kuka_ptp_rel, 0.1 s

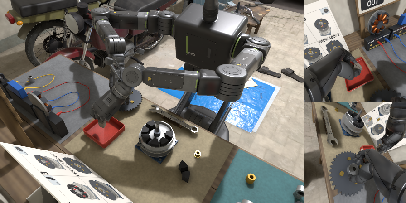R joints 106 61 -89 121 83 -58 19, 480 -165 45, 0 0 -100, 71 70 0, 49, tips 15 15 124, 23 81 125, 7 77 125, -10 41 65, -22 39 59. L joints 112 4 -94 69 75 -55 75, 643 -139 95, -4 -40 -91, -100 9 1, 10, tips 16 -29 124, 15 -64 125, 6 -45 63, -10 -43 55, -22 -42 50. Torso joints 149. Base. Camera 976 347 713, -57 -42 -70, -59 81 0

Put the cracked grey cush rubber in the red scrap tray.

R: GRIP(47.9)
L: PTP_REL {A1 -1.45, A2 -0.09, A3 0.08, A4 -0.76, A5 0.24, A6 1.01, A7 -2.11}
L: GRIP(0.0)
